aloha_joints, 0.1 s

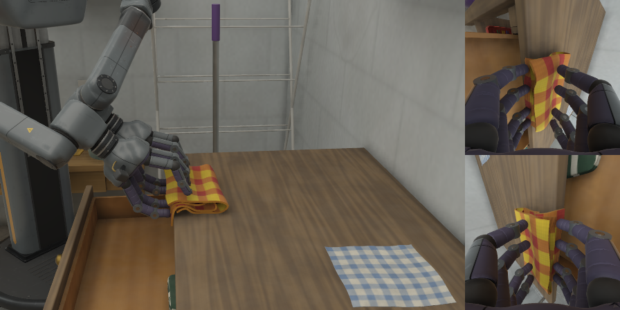R joints 41 46 -65 69 -77 28 -52, 760 -162 810, 52 52 -67, -48 -47 -74, 51, tips 22 -35 176, 22 35 176, -22 35 176, -22 -35 176. L joints 75 -17 -117 42 -129 84 120, 682 -82 812, 53 52 -67, 47 48 74, 51, tips 22 35 176, 22 -35 176, -22 -35 176, -22 35 176. Torso joints 705. Camera 1467 -866 1314, -57 73 -38, 79 62 1
[1.306, -0.296, -2.043, 0.738, -2.251, 1.462, 2.089, 0.33, 0.022, 0.035, 0.176, 0.022, -0.035, 0.176, -0.022, -0.035, 0.176, -0.022, 0.035, 0.176, 0.719, 0.802, -1.132, 1.206, -1.341, 0.490, -0.915, 0.33, 0.022, -0.035, 0.176, 0.022, 0.035, 0.176, -0.022, 0.035, 0.176, -0.022, -0.035, 0.176, 0.705]

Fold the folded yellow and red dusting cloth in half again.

[1.318, -0.290, -2.040, 0.760, -2.246, 1.473, 2.093, 0.34, 0.022, 0.035, 0.176, 0.022, -0.036, 0.176, -0.022, -0.035, 0.176, -0.022, 0.035, 0.176, 0.719, 0.802, -1.132, 1.207, -1.341, 0.490, -0.915, 0.33, 0.022, -0.035, 0.177, 0.022, 0.035, 0.176, -0.022, 0.035, 0.175, -0.022, -0.035, 0.176, 0.705]
